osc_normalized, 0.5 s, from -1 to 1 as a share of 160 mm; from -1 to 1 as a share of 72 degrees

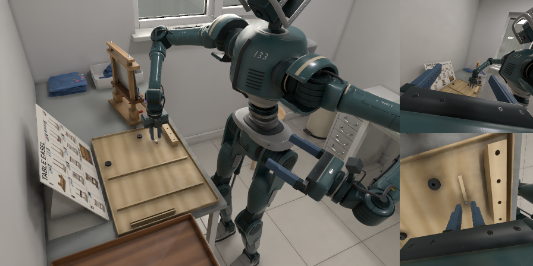R 351 -268 44, 0 0 -100, -100 9 0, 21. L 301 380 443, 34 -93 14, -94 -35 0, 110. Base. Camera 750 706 876, -43 -66 -61, -86 51 6

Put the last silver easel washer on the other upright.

[0.001, 0.001, -0.046, 0.000, 0.000, 0.000, 0.61, 0.000, 0.000, 0.000, 0.000, 0.000, 0.000, -1.00, 0.000, 0.000, 0.000]
